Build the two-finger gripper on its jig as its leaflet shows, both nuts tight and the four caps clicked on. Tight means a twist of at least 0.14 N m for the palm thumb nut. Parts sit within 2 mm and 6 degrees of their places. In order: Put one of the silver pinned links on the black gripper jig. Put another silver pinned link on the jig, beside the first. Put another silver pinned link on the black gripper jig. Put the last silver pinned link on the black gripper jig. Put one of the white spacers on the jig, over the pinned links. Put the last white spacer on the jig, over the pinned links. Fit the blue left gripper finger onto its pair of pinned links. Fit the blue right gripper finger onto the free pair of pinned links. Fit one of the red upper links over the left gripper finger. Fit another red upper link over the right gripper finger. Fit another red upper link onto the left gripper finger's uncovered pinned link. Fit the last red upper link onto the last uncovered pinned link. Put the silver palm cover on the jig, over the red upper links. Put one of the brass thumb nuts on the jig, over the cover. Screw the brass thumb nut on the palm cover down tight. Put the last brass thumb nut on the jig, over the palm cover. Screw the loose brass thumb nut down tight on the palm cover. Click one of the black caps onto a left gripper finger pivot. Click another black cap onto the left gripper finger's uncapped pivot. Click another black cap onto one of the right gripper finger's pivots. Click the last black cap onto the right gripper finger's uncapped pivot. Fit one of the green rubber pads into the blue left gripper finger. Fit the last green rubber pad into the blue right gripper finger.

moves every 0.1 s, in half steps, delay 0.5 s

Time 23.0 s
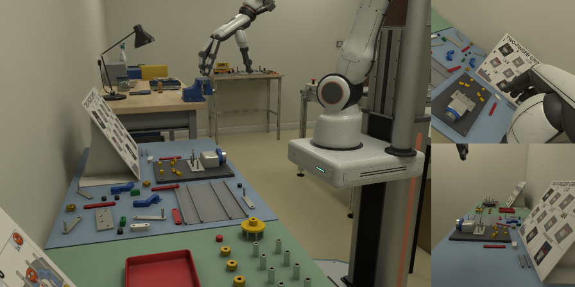C516 R508528585499600502406500465136t521485675i530648677m506649678r482650673l460647646e620458536

hold
Ri499500500m500498500
Ri497500500m500473498r500485502l500497502
Ri494500500m501437479r501441491l502469509
Ri493500499m502422446r502416458l509424494
Rm503443439r503428424l511413455
Rm502476455r501466433l506444432
Rm501495482r501493464l502483451
Rm500498491r501500491l501500480
Ri499501500m500500494r501500497l501501493
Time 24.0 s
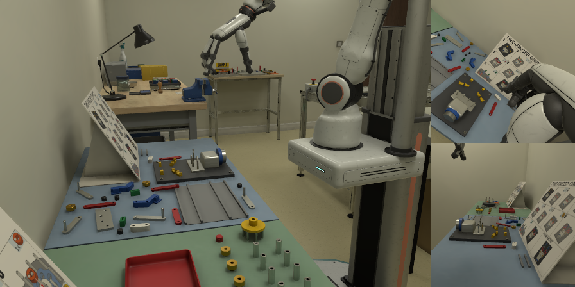C516 R508528585499600502406500465119t521485675i525648677m506602667r483610671l461628653e620458536

R492508495500498500500t500506501i499496500
R480520487t500511501i500490500l500502496
R459536474500494500500t500513501i500488500
R444552460503490501500t500513500i500489500
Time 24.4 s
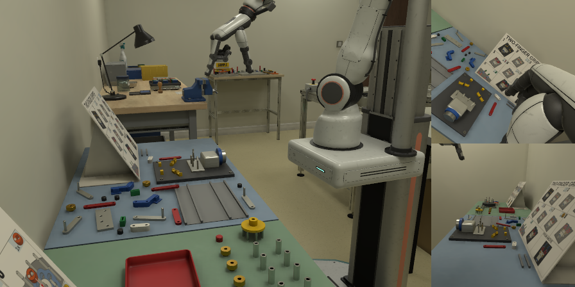C516 R508528585499600502406500465097t521484675i522643678m509562611r485557596l469554591e620458536

R431564447504490502500t500513500i500488500
R425570441502490503500t500513500i500488500
R425572434502488506500t500513500i500489500
R428572432502488506500t500512500i500488495
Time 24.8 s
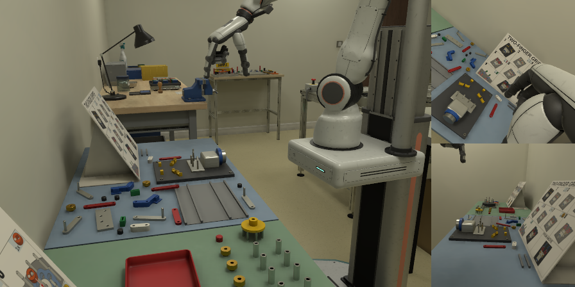C516 R503532582499600502407500463082t522495676i522633678m509562606r486557594l469556585e618457540

R433570424502490506500t500510499i500488489
R438568418502490506500t500509494i501488482
R443568411502488506500t500510486i502489483
R446564411500490507500t500509484i502490490
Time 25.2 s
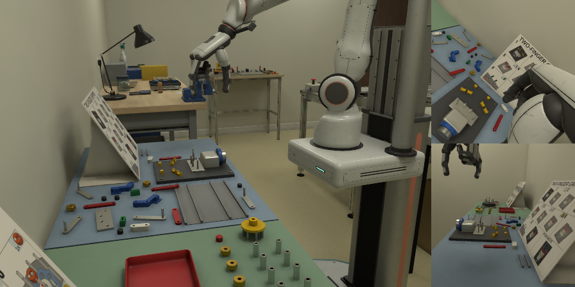C516 R487547570500600505411502455059t522511677i521619678m509562606r486557594l469556585e608455549

R444562412500490507500t500503491i502490496
R438560414500490507500t502505490i501494499
R435554416499492506500t502510494i501495500
R432546415499492506500t502511495i500495500
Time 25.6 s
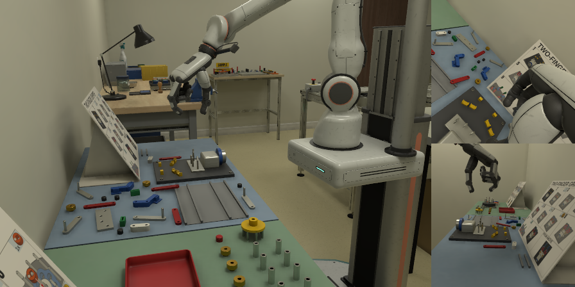C516 R473563552499600507415502447036t522525671i523602660m509562606r486557594l469556585e593454554

R424540418499492506500t501509499
R416534423499494506500t501505500
R407526431499496506500t500502500
R396520438t500501500
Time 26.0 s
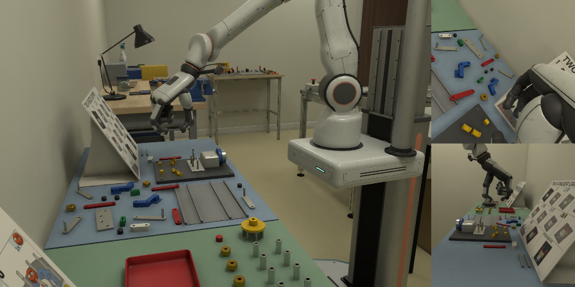C516 R461575535497600508419502442025t523531658i524594656m509562606r486557594l469556585e580456554

R388514443498498504500t500502500
R388508451498498504500t500501499i501497499m500500499r500501499
R391512451499498506500t500502500i500499500m501500500r500501500
R393522452t500502499i500497499m500500499
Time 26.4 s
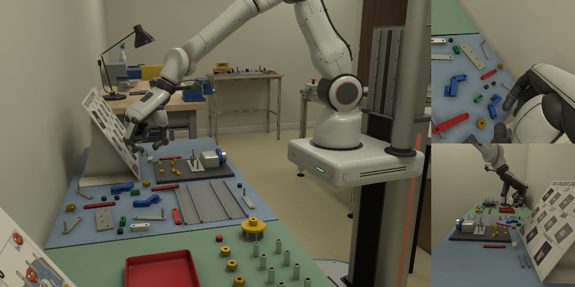C516 R443584518496600509422502438013t524542655i525590657m509562606r486557594l469556585e560463549

R415534459t500501500i500501500m500500501
R448544474
R474540488497498507500
R492524498
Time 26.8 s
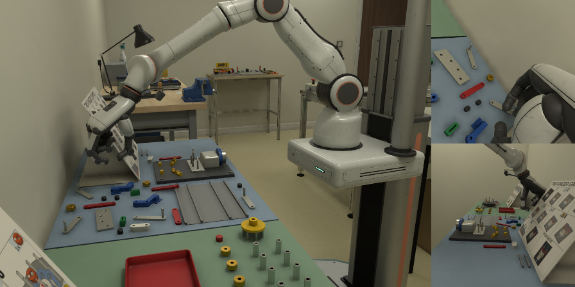C516 R419588506496599509423502437010t525543655i525589656m509562605r486557593l469556584e540477543

R499508503
hold
R499498503
hold
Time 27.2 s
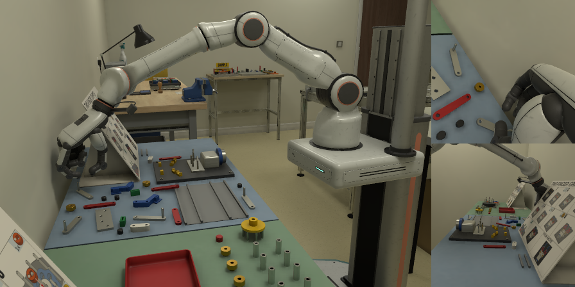C516 R403597498495599509423502436009t525545655i525589656m509562606r486557594l469556584e525496538

hold
hold
hold
R503496501
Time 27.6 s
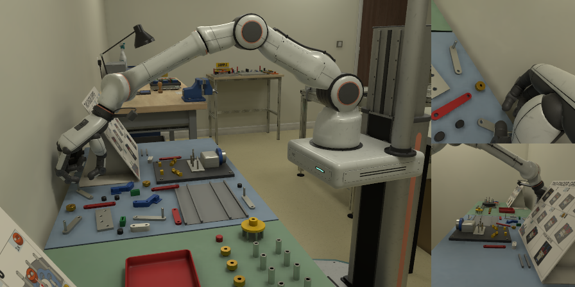C516 R402599499493599508424500436010t525545655i525589656m509562606r486557594l469556584e525496538

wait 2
R503498501
hold
R503502501
R504516502
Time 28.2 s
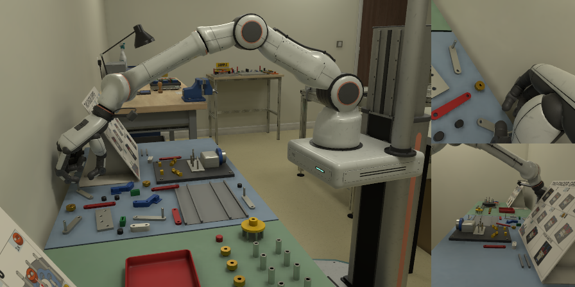C516 R402599499493599508423500436010t525544655i525589656m509562606r486557594l469556584e525496538

R507532503500502500500
R507544503
R508548502
R506536501
R504518502
hold
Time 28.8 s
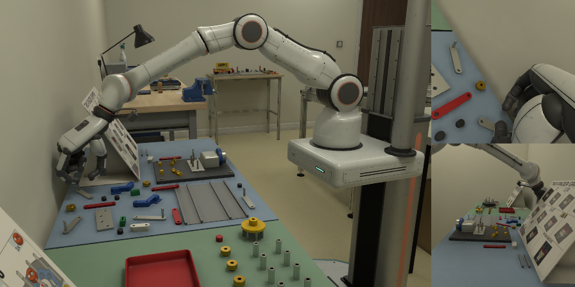C516 R403600499493599508424500436010t525544655i525589656m509562606r486557594l469556584e525497538

R503500501
hold
hold
Rt500503500i500497500
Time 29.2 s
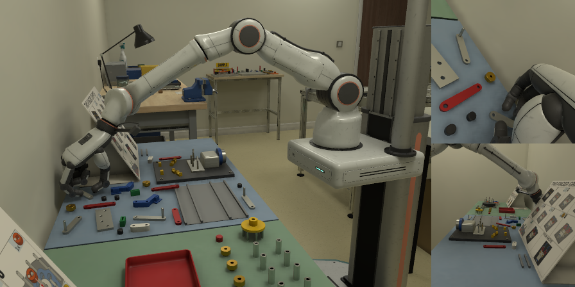C516 R404610499493599508423500436010t525544655i525589656m509562606r486557594l469556584e523500538

Rt500505500i500495500
hold
Rt500503500i500495500
Rt500502500i501495500
Rt500502500i501495500
Rt500503500i501495500
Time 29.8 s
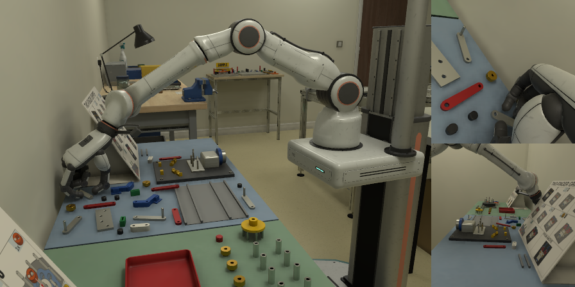C516 R404611499493599508423500436008t525546655i525588657m509562606r486557594l469556584e523500538

Rt500499500i500499500
Rt500503498i500496498m500500498r500500498l501500499
Rt501507496i501492495m500499495r500500496l501500496
R501496502t501511495i501490494r500500496
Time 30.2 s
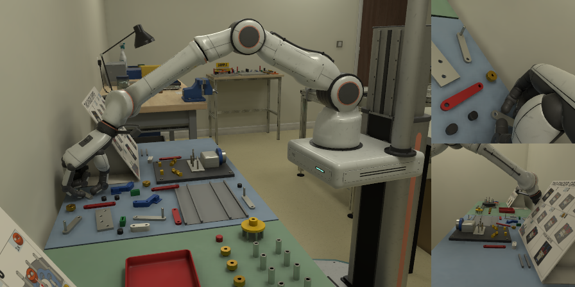C516 R404611499493599508423500436001t525550655i526582657m509562606r486557594l469556584e523500538

R503490501m500500495r500500496l501501496
R503484501t501512495i502489495m500500495r500500496l501501496
R503480501r500501496
R502480499m500500496r500501496l500501497
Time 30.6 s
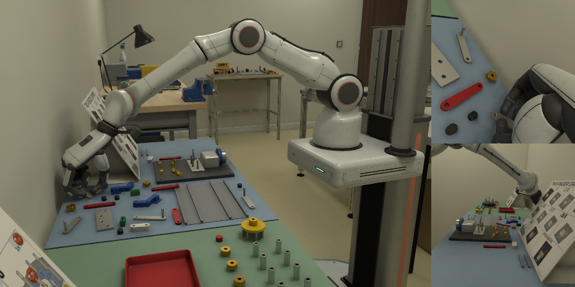C516 R404611499493599508423500436000t524550655i526581657m509562605r486557593l470556584e523500538

R502486499i502489494m500500496r500501496l500501497
hold
Rm500500496r500501496l500501497
R501498502
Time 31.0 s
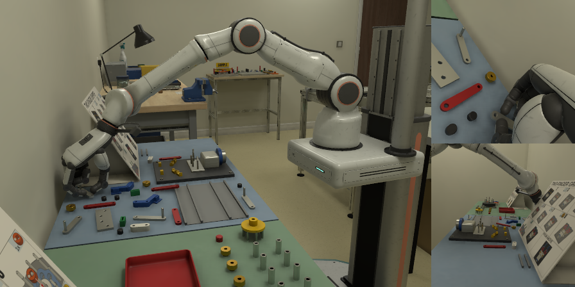C516 R404609499493599508423500436000t524550655i526581657m509561599r486557588l470557579e523499538

R504494502m500501497r499501497l500501498
R512482504
R525470510m500502498r499502499
R556472521500498500500
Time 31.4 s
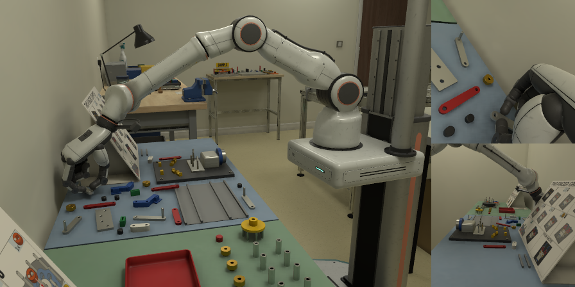C516 R404607499493599508423500436000t524550655i526581657m509561594r486558583l470558575e524498538

R587482532
R605490538502496499500
R610494539502496499500
R613498544501494497500
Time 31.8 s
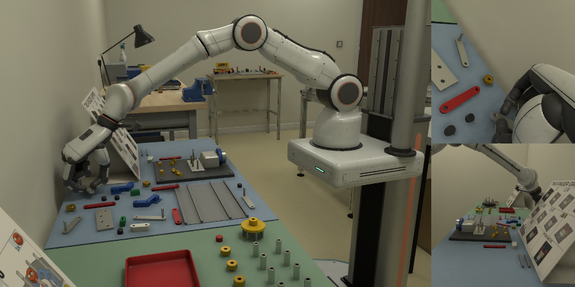C516 R405605499493599508423500436000t524550655i526581657m509562590r486559580l469559573e525496538

R610498551501492497500
R606496558503488498500
R596492565503482498500
R588490574503474498500
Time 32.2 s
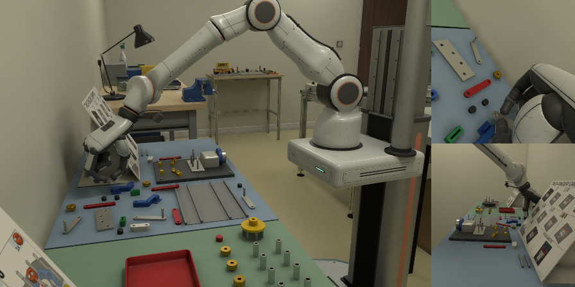C516 R421601505492599508424499435001t524550655i526581657m509564589r485560580l469559573e536481542

R574490583502470499500
R560488587503464501500
R548486590504460500500
R537486592504458500500
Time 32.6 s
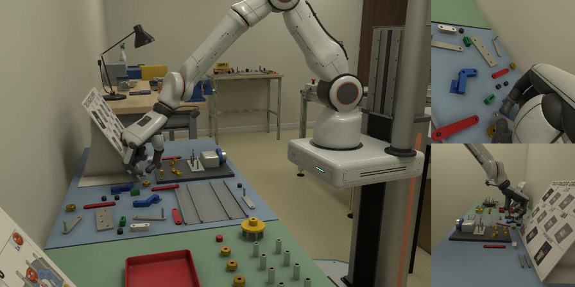C516 R445600516490599509428499431001t524550655i526581657m509564589r485560580l469559573e551468547

R532486591503460501500
R530490576503466501500
R525496558503472501500
R516502537502482499500
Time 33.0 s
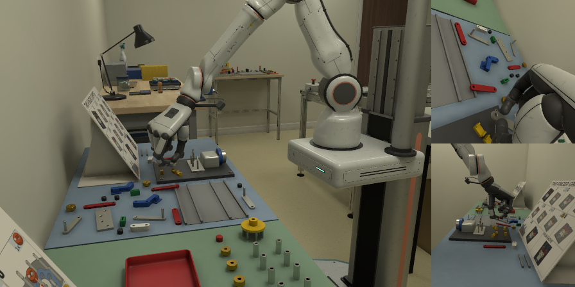C516 R461597533484598508445498417001t524550655i526581657m509564589r485560580l469559573e561463555

R511504524502488496500
R505506511
R502506503502498499500
hold
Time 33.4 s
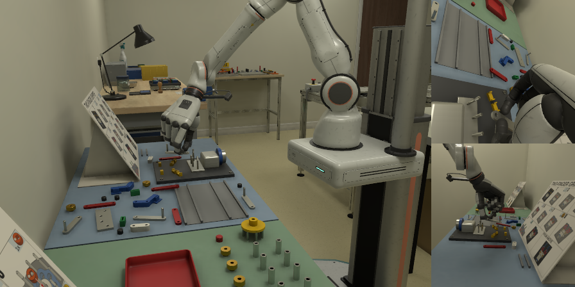C516 R469594553478597505474499403001t524550655i526581657m509564589r485560580l469559573e562463564

hold
R501498502
R499488510499502498500
R499480524499506498500
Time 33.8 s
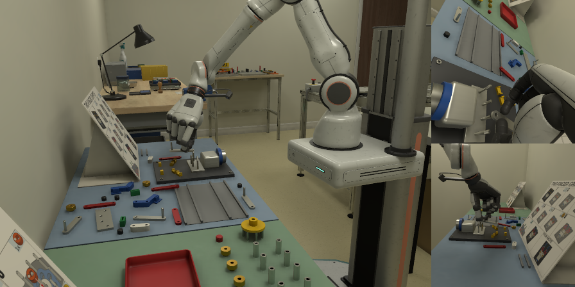C516 R471595557478598503482499402001t524550655i526581657m509564589r485560580l469559573e561464565

R495484551500512496500
R492496576500516493500
R495510596497520492500
R501520602497522492500
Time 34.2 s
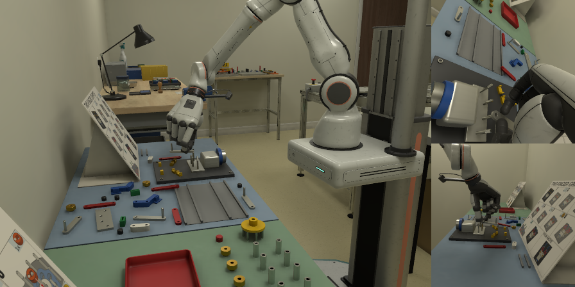C516 R471595558479598504481500402001t524550655i526581657m509564589r485560580l469559573e561464566

R504528599499520491500
R507534588500518493500
R505540563500514496500
R505540537501508497500
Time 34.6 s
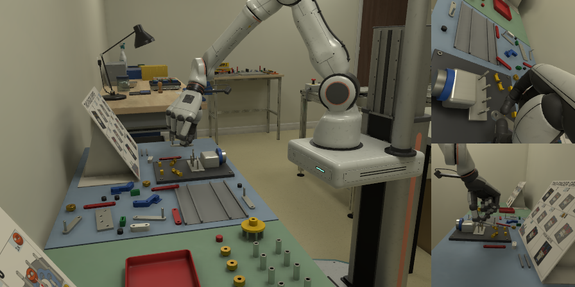C516 R470594573484599505470499405001t524550655i526581657m509564589r485560580l469559573e559466571

R501530516
R499520503
R501516497
R501516494
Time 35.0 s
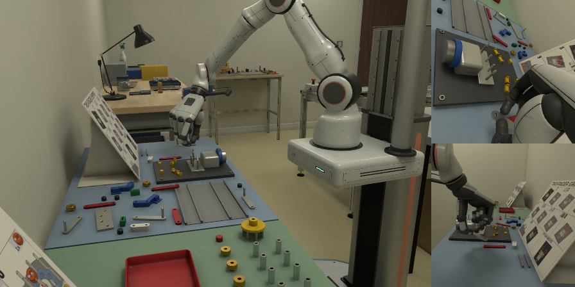C516 R471602592490599504457499410001t524550655i526581657m509564589r485560580l469559573e555471581

R502516496
R503516498
R502510499
hold
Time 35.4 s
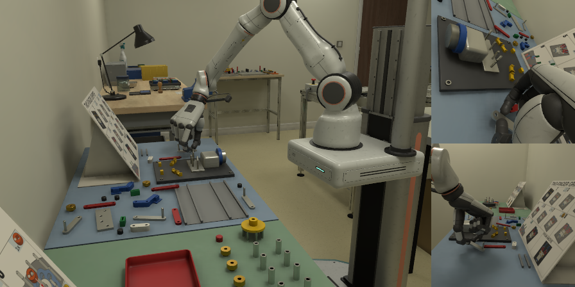C516 R471607595491599504456500410001t524550655i526581657m509564589r485560580l469559573e552474583

hold
Rt502509496i502492496
Rt501503499i501497499
Rt500499500i500501500
